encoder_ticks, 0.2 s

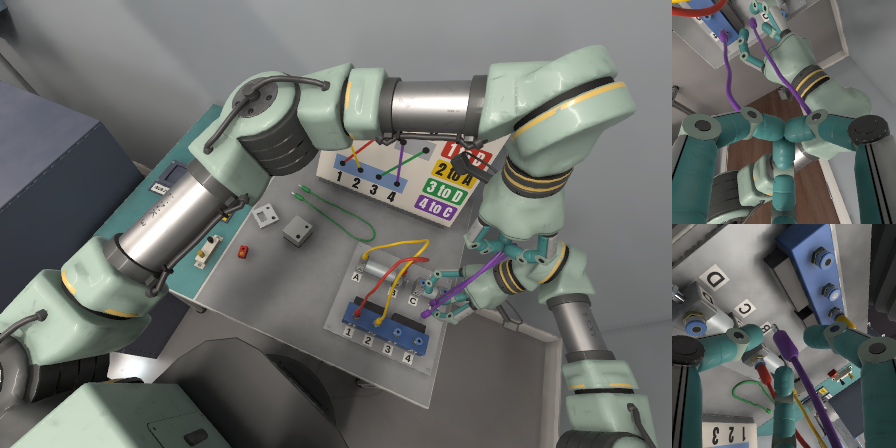R joints 83 25 -89 64 -100 110 44, 531 -112 117, -38 35 -85, -64 57 52, 38, tips 0 -28 145, 23 13 145, -23 13 145. L joints 108 3 -76 68 -113 109 52, 541 -103 378, 11 -32 -94, 95 31 0, 2, tips 0 8 134, 8 -3 134, -8 -5 134. Torso joints 383. Base. Camera 223 -6 765, 41 25 -88, 65 -76 9
2997,2336,1036,2780,915,3302,2554,38,0,-28,145,23,13,145,-23,13,145,3272,2080,1185,2817,758,3293,2638,2,0,8,134,8,-3,134,-8,-5,134,383,0,0,2048

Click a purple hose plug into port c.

2997,2336,1036,2780,914,3302,2554,38,0,-27,146,22,13,146,-22,13,146,3272,2080,1185,2817,758,3293,2638,0,0,1,129,-1,1,127,3,2,126,383,0,0,2048
